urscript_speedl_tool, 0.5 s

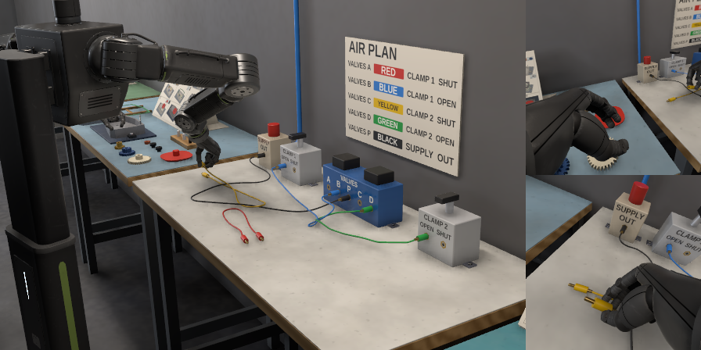R -213 621 1989, -34 91 24, 89 23 40, 7, tips 11 27 104, 21 47 106, 5 47 105, -8 34 49, -18 34 44. L -523 537 2201, 43 81 -40, -83 17 -53, 24, tips 13 -21 104, 20 -58 105, 6 -58 105, -8 -34 55, -18 -33 50. Base. Camera 688, -1 32 95, 100 5 0

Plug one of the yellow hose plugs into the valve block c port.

speedl(in_tool([-0.135, 0.048, -0.094, 0.17, 0.50, 0.46]), a=5) # right
rq_move(255) # right
set_thumb([0.000, 0.000, 0.000]) # right
set_index([0.000, 0.000, 0.000]) # right
set_middle([0.000, 0.000, 0.000]) # right
set_ring([0.000, 0.002, -0.002]) # right
set_little([-0.001, 0.002, -0.002]) # right
speedl(in_tool([0.000, 0.000, 0.000, 0.00, 0.00, 0.00]), a=5) # left
rq_move(178) # left
set_thumb([0.000, 0.000, 0.000]) # left
set_index([0.000, 0.000, 0.000]) # left
set_middle([0.000, 0.000, 0.000]) # left
set_ring([0.000, 0.000, 0.000]) # left
set_little([0.000, 0.000, 0.000]) # left
set_base([0.000, 0.000, 0.000])
